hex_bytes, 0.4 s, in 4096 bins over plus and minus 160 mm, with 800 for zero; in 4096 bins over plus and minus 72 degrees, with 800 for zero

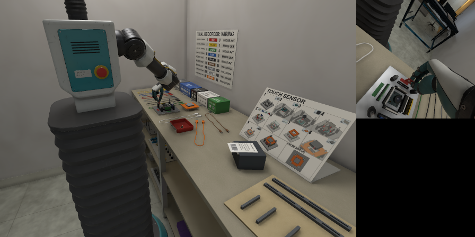R -148 443 1329, 2 100 5, -91 4 -41, 0, tips 15 40 124, 24 54 125, 6 53 126, -10 43 56, -22 42 51. Base. Camera 534, 0 41 91, 100 1 0

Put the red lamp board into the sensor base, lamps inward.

8387EB92C7FF7A1818FE8800800800800800800800800800800800800800800800800800800
